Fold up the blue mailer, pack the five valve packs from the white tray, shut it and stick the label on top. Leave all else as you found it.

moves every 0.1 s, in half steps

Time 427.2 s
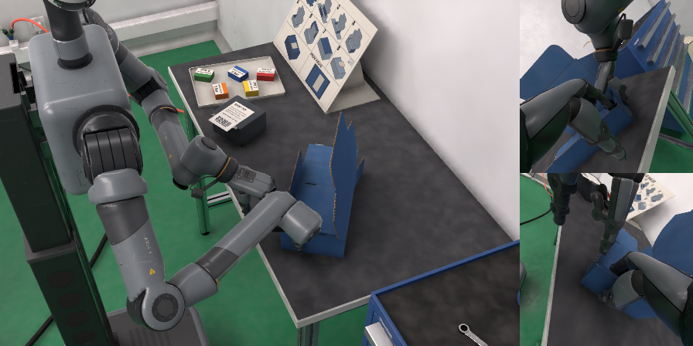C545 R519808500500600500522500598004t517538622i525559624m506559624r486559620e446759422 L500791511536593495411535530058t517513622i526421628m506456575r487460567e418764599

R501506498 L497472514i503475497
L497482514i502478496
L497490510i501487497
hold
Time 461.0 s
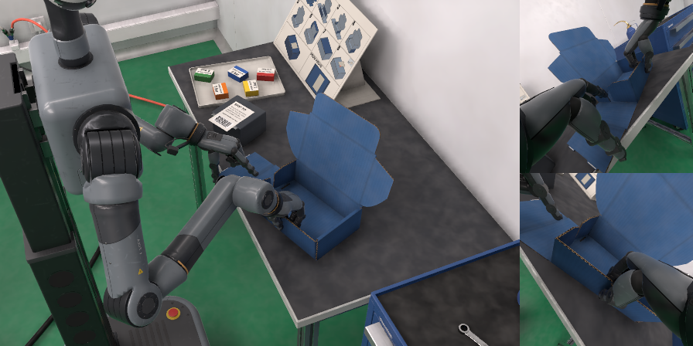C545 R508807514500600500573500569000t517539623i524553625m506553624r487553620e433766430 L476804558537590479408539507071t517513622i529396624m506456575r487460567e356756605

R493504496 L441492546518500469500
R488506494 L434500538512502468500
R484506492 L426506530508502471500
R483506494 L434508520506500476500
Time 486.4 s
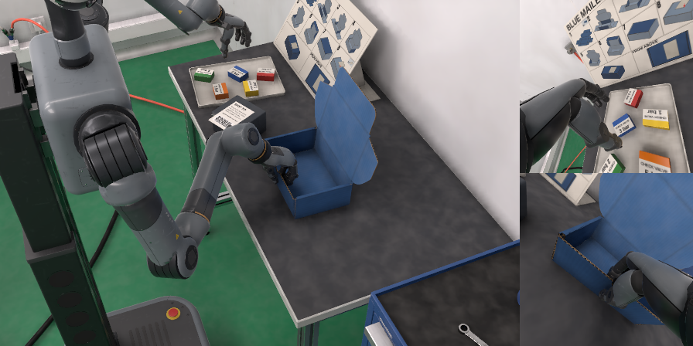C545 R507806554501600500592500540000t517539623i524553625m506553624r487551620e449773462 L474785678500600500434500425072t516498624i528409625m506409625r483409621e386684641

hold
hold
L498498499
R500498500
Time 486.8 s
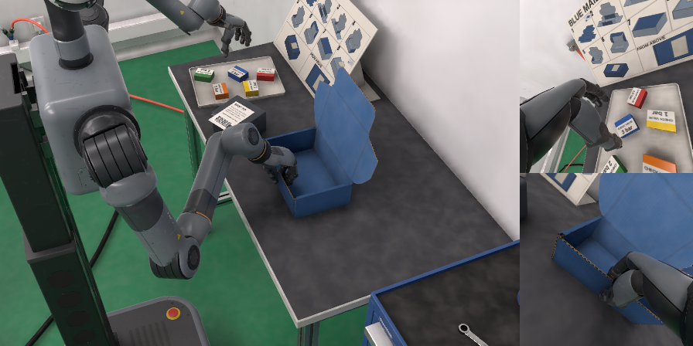C545 R507806554501600500592500540000t516539623i524553625m506553624r487551620e449773462 L474785680500600501435501424072t516498624i528409625m506409625r483409621e387685642

hold
hold
hold
Rt502518493
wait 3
Lt501502500i500497500m500498500r500502500
Lt501507500i501493501m500494501r502522494
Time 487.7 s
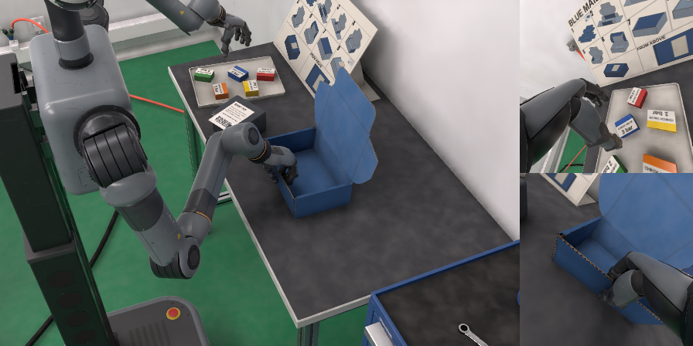C545 R507806554500600500592500540000t517539623i524553625m506553624r487551620e449773462 L474786680500600501435501424075t517499624i528407625m506408625r484411621e387685642

Lt500512499i501487499m500489500r503541478
Lt500512498i501488498m500487500r503545456
Lt500508498m500490499r502528454
Lr500510472
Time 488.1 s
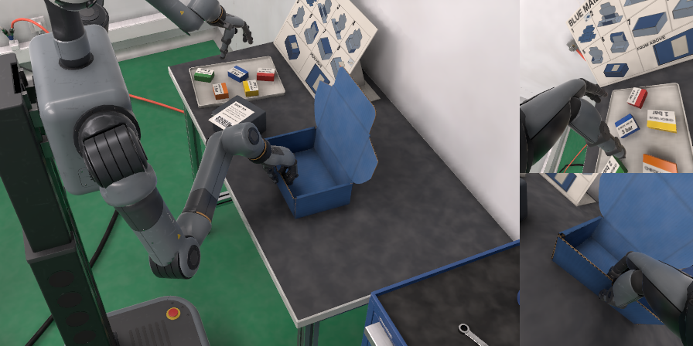C545 R507806554500600500592500540000t517539623i524553625m506553624r487551620e449773462 L474786680500600501435501424096t517512622i529394623m506394625r487459575e387685642

Lr500502491
Lr500500495
Rt502514495i499490496m500497498 L500500500t500497501i500503501m500503500
Rt501505499i500497499m500499500r500499500 L501512503
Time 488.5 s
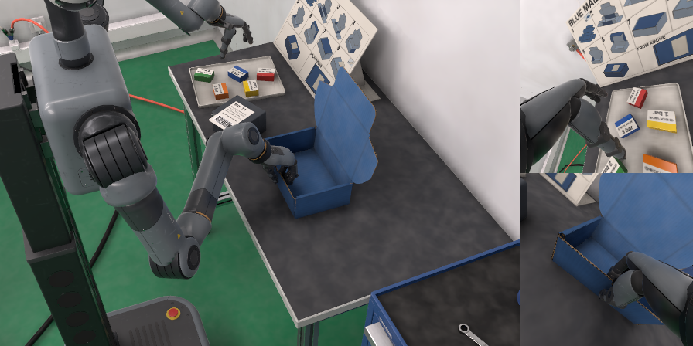C545 R507806554501600500592500540000t517538623i524553625m506553624r487551620e449773462 L474786680500600501435501424096t517511622i529395624m506395624r487460567e387685642

R500502500t500499500i500501500m500501500r500501500 L504526506500502500500t500492501i499507501
Rt500499500i500501500m500501500r500502500 L504542509t500492501i499508501m500505500
R500500500t500501500i500499500m500500499r500500499 L505552512500502500500t500493500i499509500m500508500
R500490500t500501500i500500499m500501500r500501500 L504558509500502500500t500494500m500512500
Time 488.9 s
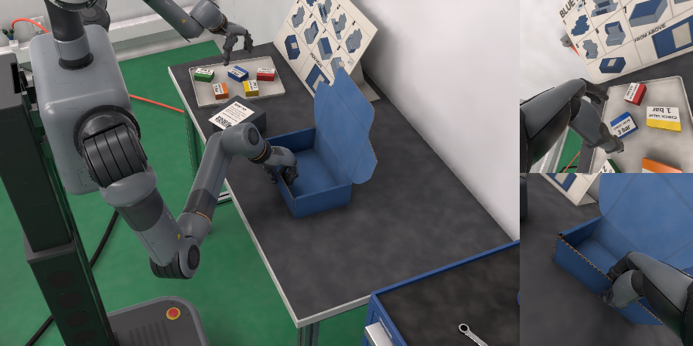C545 R507806554500600500592500540001t517536624i524555625m506554624r487552620e449773462 L475796682500600500434500425082t517502623i528405625m506402624r487460567e392689643

R500478500t500497499i500503499m500504500r500504500 L502556505501502498500t500494500i500505500m500512500
R500452500t500490499i501511499m500510500r499512501 L500556504t500493500i499506500m500505500
R499428497t500484499i502518499m500515500r499517501 L498554504t500494500i499506500m500505500
R497422492t500485500i502516500m500515500r499513501 L500544500t500494500i500504500m500502500r500500499
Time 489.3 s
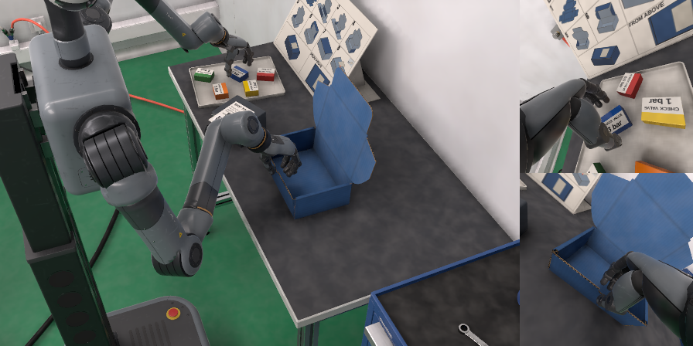C545 R507794554501600500592499540025t517525623i525568624m506566624r486566621e451772463 L475808683500600501434501425067t517495623i527412624m506411624r487460567e397697644

R499434488t500492501i501509501r499510500 L500532500t500498500r500500499
R500462491 L502516501m500501500r500501500
R500486496 L500504500r500500501
hold
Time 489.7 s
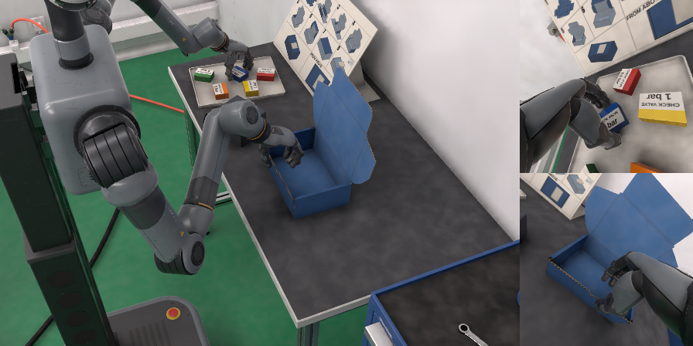C545 R506787552500600500592500540036t517520624i526573625m506573624r485573621e452772464 L476811683501600501434501425065t517493623i527413624m506412624r487460567e398700644

Rr500501500
hold
hold
R500502500
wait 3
L498502499t500494500i499506500m500505500
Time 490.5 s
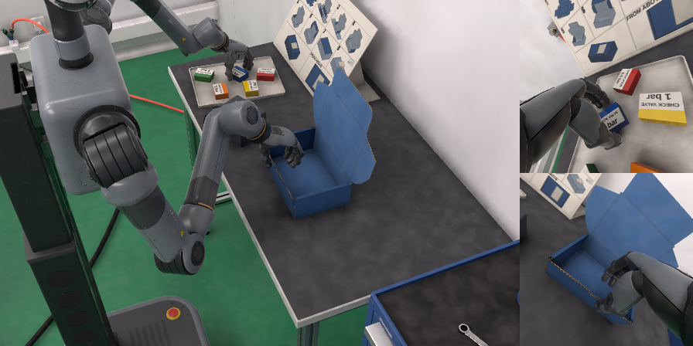C545 R506788552500600500592500540036t517520624i526573625m506573624r485573621e452772464 L476811683501600501434501425065t517493623i527413624m506412624r487460567e398700644

L499504497t500491500i499508500m500508500
Lt500487500i499512500m500512500
Lt500489500i499512500m500512500
L500500500t500494500i499512500m500512500
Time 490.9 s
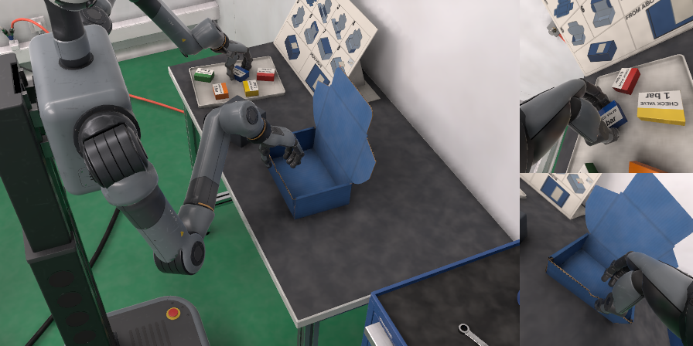C545 R506788552500600500592500540036t517520624i526573625m506573624r485573621e452772464 L476811683501600501434501425041t517482623i526425625m506424625r487460567e398700644

Lt500502500i500502500m500502500
Lt500494499r500500498
Lt501485497i500502499m500502498r500500497
Lt501481497i500506499m500506498
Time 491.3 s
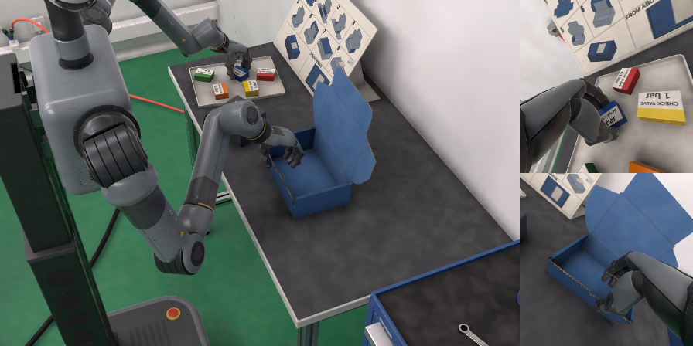C545 R506788552500600500592500540036t517520624i526573625m506573624r485573621e452772464 L476811683501600501434501425039t517481623i526426625m506426625r487460566e398701644

Lt501485497i499508498r500500497
Lt502483497i499511498m500511497r500500497
Lr500500497
Lr500500497
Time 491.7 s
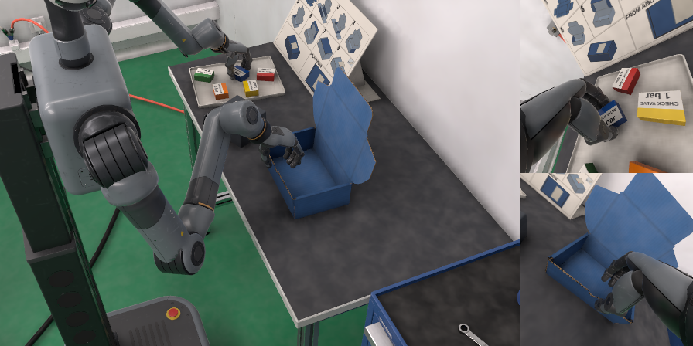C545 R506788552500600500592500540036t517520624i526573625m506573624r485573621e452772464 L476811683501600501434501425037t517480623i526427624m506427624r487460562e398701644

Lr500500497
R502498496t500499500i500501500m500501501r500501500 L500496500
R509492482 L501476498r500499497
R519484463t500498499i500502500m500502500r500502500e506496474 L500452496e489460499
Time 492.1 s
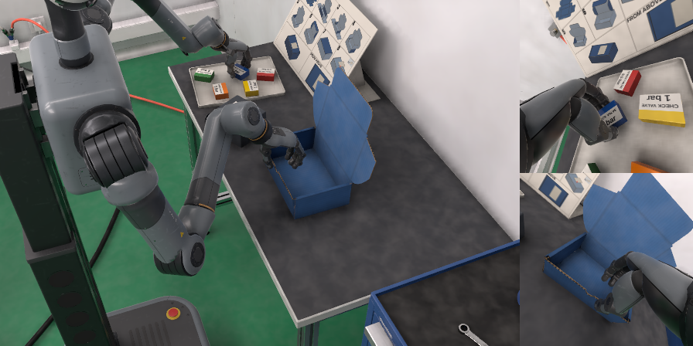C545 R508787550500600500592500540038t517520624i526574625m506574625r485574621e452772463 L476808683501600501434501425037t517480623i526427625m506427624r487459558e398699644

R534476441i500502500m500502500e508492462 L500424491500502500500e481442497
R544468426504502502500i500501500e507492456 L505406480500504500500t501482496m500509498r500499499
R548468423514508503500t500498500i500501500m500502500r500501500 L512414454500506500500
R550472424525512504500i500501500r500502500 L520434429499508502500
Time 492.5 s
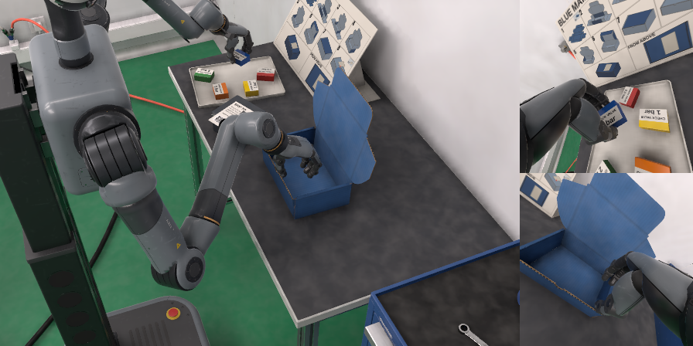C545 R517780535499600507593498536042t517518623i526576625m506576625r485576621e452771454 L478790676501600501431502427037t516480623i526427625m506427625r487458557e392687643

R550474429531514505500 L526454417499510502500
R548474432533514506500t500499500i500501500m500501500 L532468411499510502500
R546478436533514506500 L536480404500512500500
R544480439533516506500t500499500i500501500m500501500r500501500 L538486398500514500500
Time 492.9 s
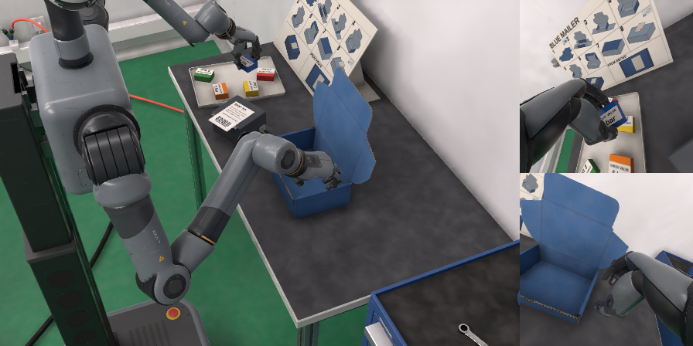C545 R528775521497595532597495526044t517517623i526577625m506577625r485577621e445771446 L485784656501600501425501433037t516480623i526427625m506427625r487458557e390685642

R545482447533516506500 L537490400500512500500e533498501
R546482454533516506500t500499500i500501500m500501500 L537490400500512500500e540498500
R547484465533516506500i500501500 L536492402499512502500e543502499
R548486475533516506500t500499500r500501500 L536496399497512501500e548506498
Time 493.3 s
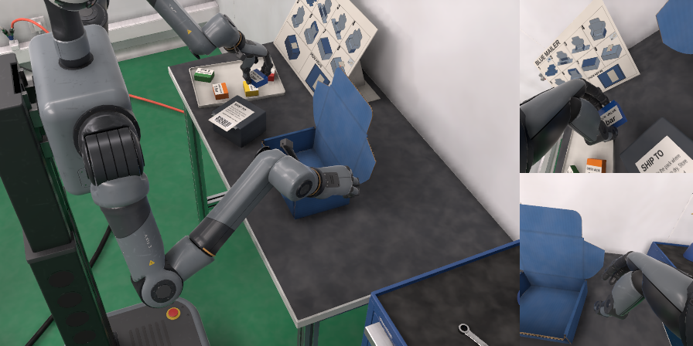C545 R538771513498583555599495513045t517516623i526578625m506578625r485578621e442772446 L493782634500600501420501440037t516480623i526427624m506427625r487458557e398685642

R549488487533514506500 L537496400500514500500e555506497
R553488498533514506500 L537498400500514500500e561508495
R561488508533516506500 L539500401498512499500e566508489
R571490516533516506500 L541498406498510499500
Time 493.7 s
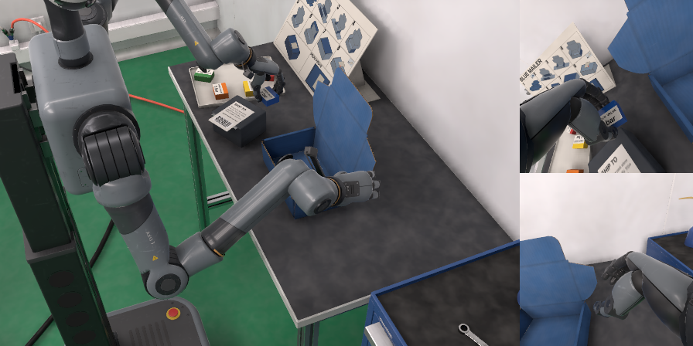C545 R551768514501567574600498501046t517515623i526578625m506578625r485579621e445772452 L501782612501600500414501448037t516480623i526427624m506427625r487458557e412686641

R581488521533514506500 L544498408500508500500t503482496r500499500
R582488524531514505500e549486527 L547500407500508500500
R572494521525514504500e543482508 L550504406500510500500
R553498516517510502500e532486507 L550504406500508500500
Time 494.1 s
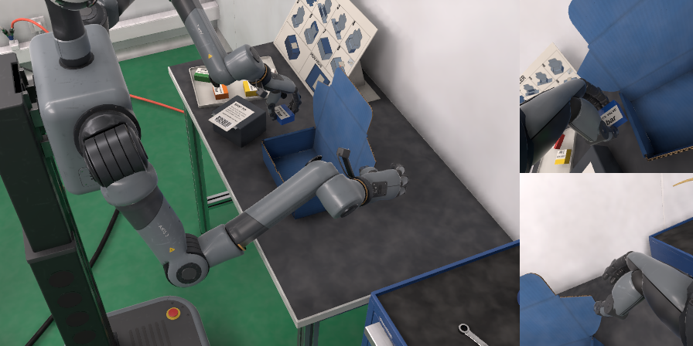C545 R567765519506550586600502491046t517515623i526578625m506578625r485579621e455770457 L512783592500600501411501454037t517480623i526427625m506427625r486457557e428689635

R528498507509506500500 L551502405500508500500
R508498502 L551502405500510500500e576516447
L552504406499510497500e572514442
L552504410499510497500
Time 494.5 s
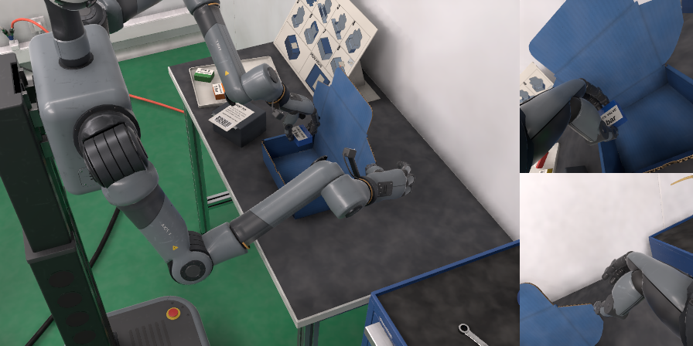C545 R570765519508548588599502490046t517515623i526578625m506578625r485579621e457769458 L523784572501600500408501460037t517480623i526427625m506427625r486457557e445693624

L550506411500510500500
L548512410500508500500e557524432
L542536418501506498500e551536430
L534560432499506497500e539550437
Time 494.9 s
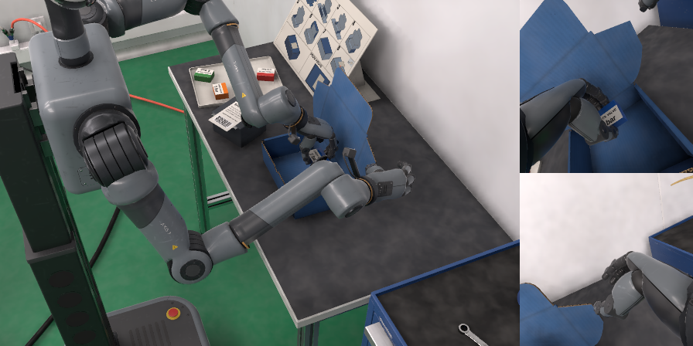C545 R570765519508548588599502490046t517515623i526578625m506578625r485579621e457769458 L533789553500600501406501465037t518480623i526427625m506427625r486457557e457698609

L520584461e524562452
L508594488e509564469
L499582502e501556480
L498560504t501482496
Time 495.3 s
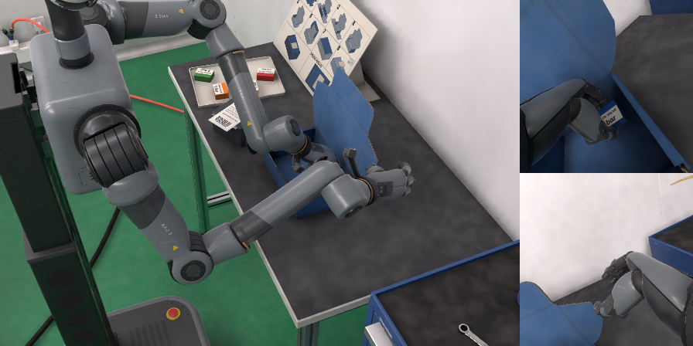C545 R570765520508548587599502490046t517515623i526578625m506578625r485579621e457769458 L535807549501600500406501466037t518480623i526427625m506427625r486457557e461711601

L498536504
L499516502
hold
hold
L499500502
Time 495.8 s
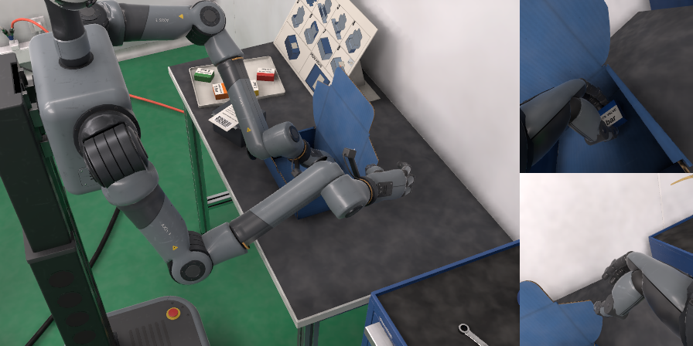C545 R570765519508548588599502490046t517515623i526578625m506578625r485579621e457769458 L535811550501600500406501466037t517480623i526427625m506427625r486457557e460715600

hold
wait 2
L499502497
L498502495
L498502495
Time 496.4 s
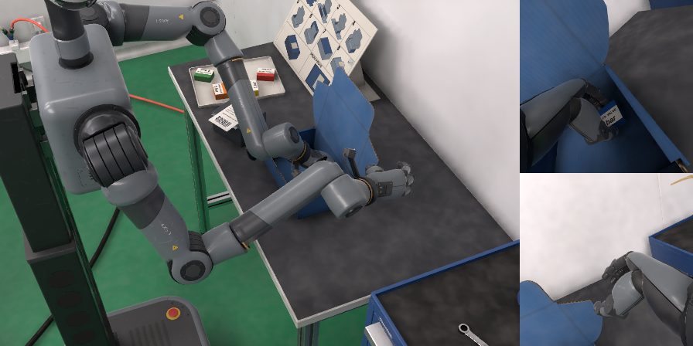C545 R570765519508548588599502490046t517515623i526578625m506578625r485579621e457769458 L535811549501600500406501466037t517480623i526427625m506427625r486457557e460715599

hold
hold
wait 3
L497498501
hold
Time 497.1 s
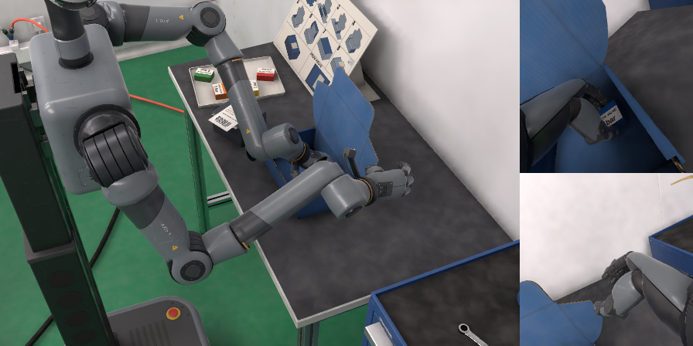C545 R570765519508548588599502490046t517515623i526578625m506578625r485579621e457769458 L535811549501600500406501466037t517480623i526427625m506427625r486457557e460715599

L500498500
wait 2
Lt500486498i500507499m500507498
Lt500495500i500502500m500502500
Lt500501500i500499500m500499500
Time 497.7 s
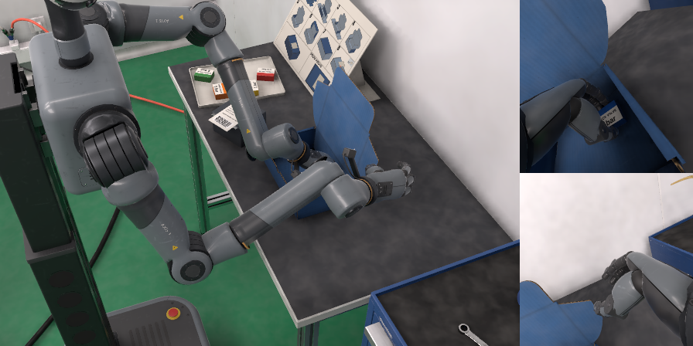C545 R570765519508548588599502490046t517515623i526578625m506578625r485579621e457769458 L535811549501600500406501466038t517481624i526427625m506427625r486457557e460715599

hold
Lt501501500i500498500m500498500
Lt500502500i500498500m500498500
Lt500504500i500496500m500496500
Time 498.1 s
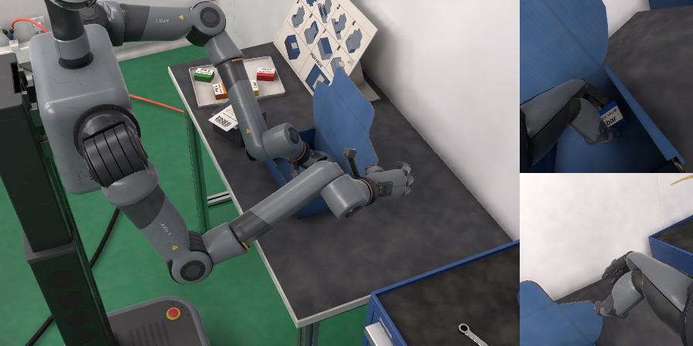C545 R570765519508548588599502490046t517515623i526578625m506578625r485579621e457769458 L535811549501600500406501466043t517483624i526425625m506424625r486457557e460715599

hold
Lt500502500m500497500r500502504
Li500499500
Lr500501504
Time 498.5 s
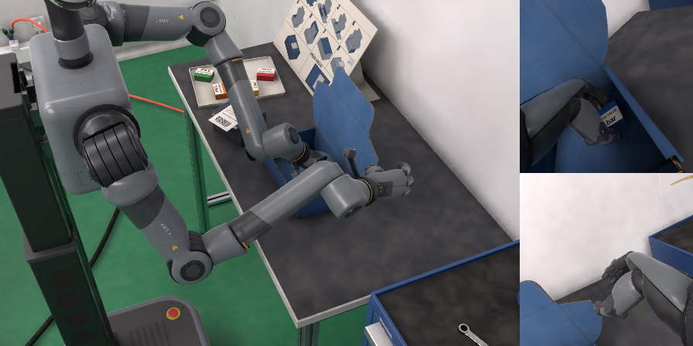C545 R569765519508548588599502490046t517515623i526578625m506578625r485579621e457769458 L535811549501600500406501466048t517486624i526422625m506421625r487459560e460715599

Lm500499499r500500502
hold
hold
Lm500499500
L500496500
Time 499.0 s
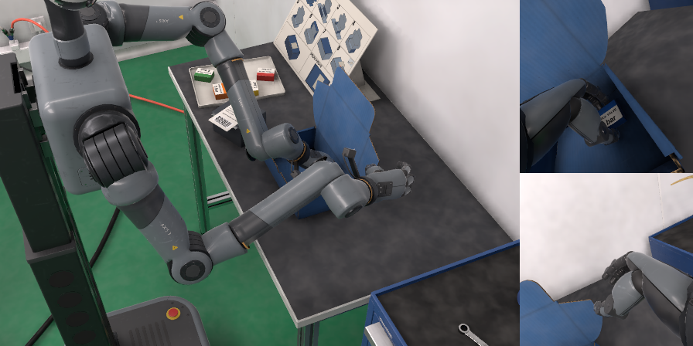C545 R570765519508548588599502490046t517515623i526578625m506578625r485579621e457769458 L535811549501600500406501466048t517486624i526422625m506421624r487459562e460715599

L500478500
L500454500i500499500m500499500r500500501
L498428504r500501503e502448519
L494412508502498501500t500502500i500497500m500498500r500501504e500436522
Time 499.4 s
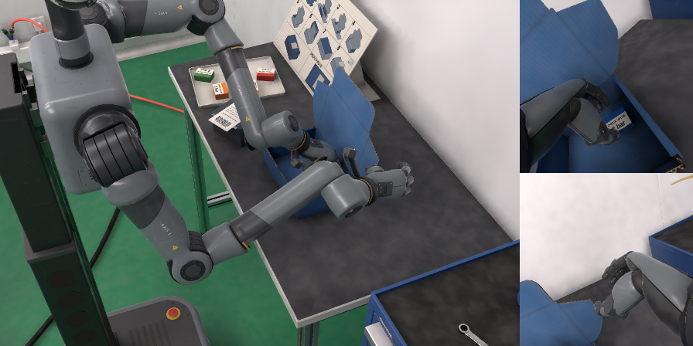C545 R570765519508548588599502490046t517515623i526578625m506578625r485579621e457769458 L534799549502600500406502466049t517486624i526421625m506420624r487459563e460709602

L479410523502492501500e489436535
L466420541499488502500t500503500i500497500m500498500r500500502
L457448563499484502500
L449476582501478503500t500502500i500498500m500498500r500500501e458472560
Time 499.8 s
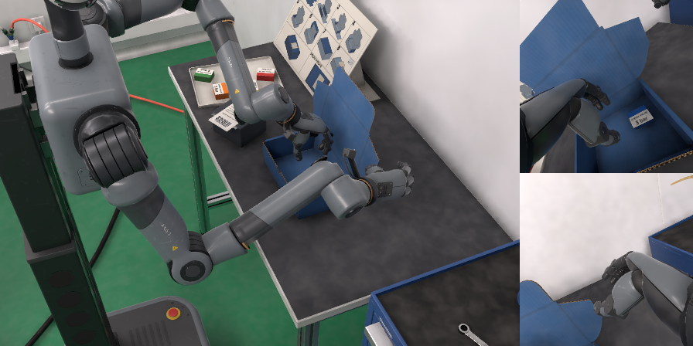C545 R569765519508548588599502490046t517515623i526578625m506578625r485579621e457769458 L527785560501600500410501457054t517489624i527418625m506418624r487460566e455698613

Re501502498 L448488590500478500500e453478557
L447494592500480500500t500502500i500498500m500498500e446480558
L448498593501480503500e443486554
L451496592501482503500t500502500i500498500m500498500e442484549
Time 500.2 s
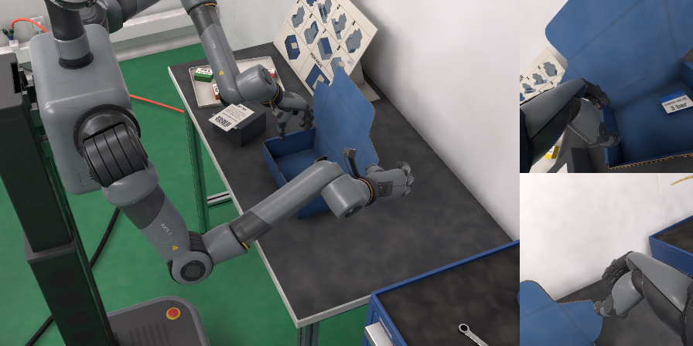C545 R570765519508548588599502490046t517515623i526578625m506578625r485579621e457769458 L516784580501600501418501443058t517491624i527416625m506416624r487460567e444693625

L450498594502484501500e435486548
L453498593500484500500t500502500i500498500m500498500e434486543
L456500590499482502500e434488538
L458500591499482502500t500502500i500498500m500498501e435488532
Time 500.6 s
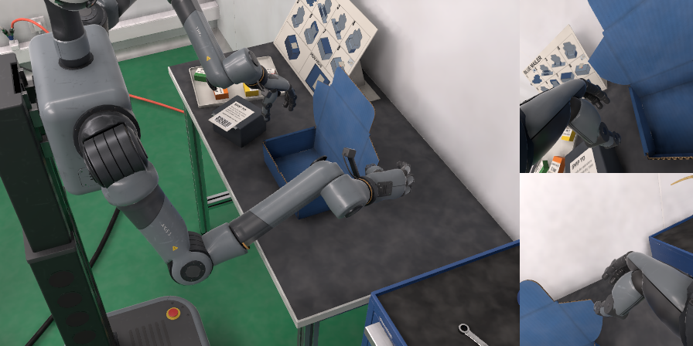C545 R569765520508548588599502490046t517515623i526578625m506578625r485579621e457769458 L505783600501600500426501433062t517492624i527414625m506414624r487460567e429690635

L459500594502482501500e435488527
L461498595502482501500m500499500e436488524
L465498599500478500500e442490518
L471500602500472500500e453492512
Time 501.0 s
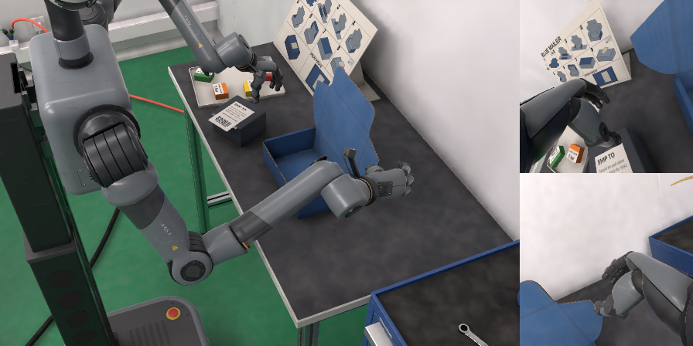C545 R569765519508548588599502490046t517515623i526578625m506578625r485579621e457769458 L497783621501600501437501422064t517493624i527413625m506413624r487460567e415688640

L484504602500468500500e470496507
L499504603500468500500e487498503
L510504604502468501500
L516504605502466501500
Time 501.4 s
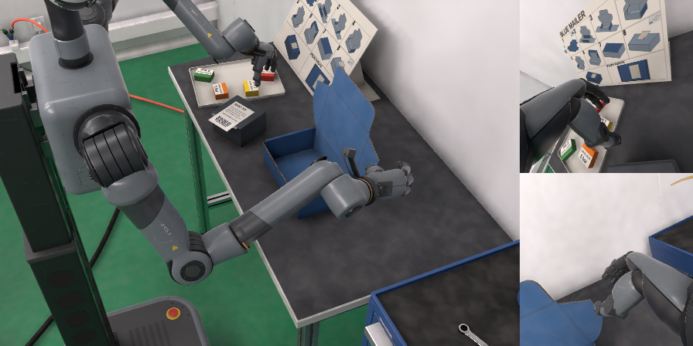C545 R570765519508548588599502490046t517515623i526578625m506578625r485579621e457769458 L497784644500600501458501409064t517493624i527413625m506413624r487460567e411687641

L517508603500466500500
L514512601500468500500
L507518600503474499500e525514495
L500526597503478499500e525518495
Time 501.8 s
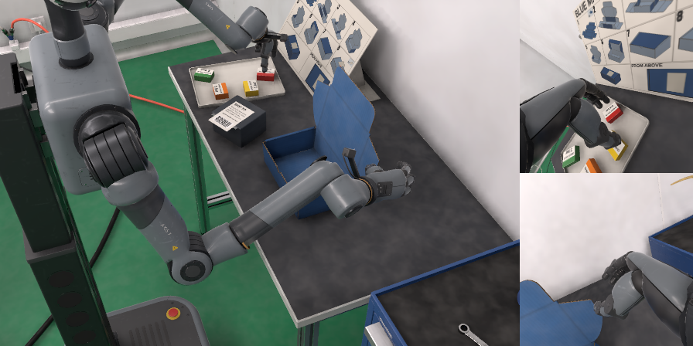C545 R570765519508548587599502490046t517515623i526578625m506578625r485579621e457769458 L499788666500600501479501402064t517493624i527413625m506413624r487460567e416691640

L496538592503482499500e522528496
L492554581500486500500e528540494
L493574557500490500500e531550491
L497586532503494499500e536558487
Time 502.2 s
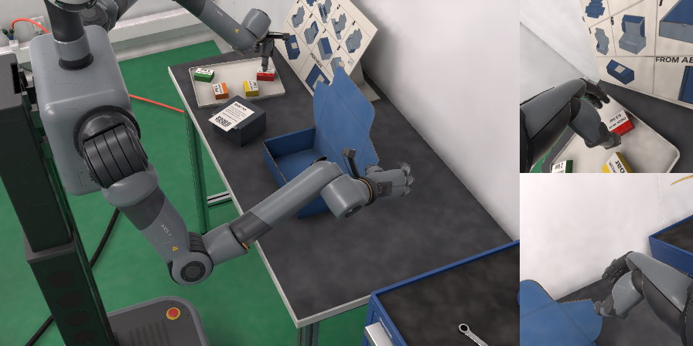C545 R569765520508548587599502490046t517515623i526578625m506578625r485579621e457770458 L498801681500600500489500401064t517493624i527413625m506413624r487460567e422699639

L499578511503496499500
L500560500
L499534497
L498510499
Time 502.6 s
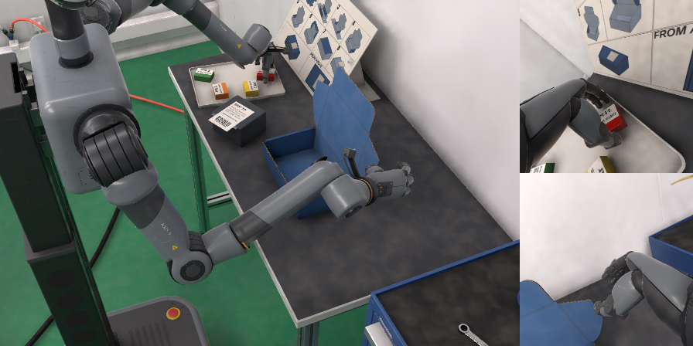C545 R570765519508548588599502490046t517515623i526578625m506578625r485579621e457769458 L498811682500600501490501400064t517493624i527413625m506413624r487460567e427708636

hold
hold
L498502495t500498500i500503500m500503500
L496502489t500493500i499508500m500508500
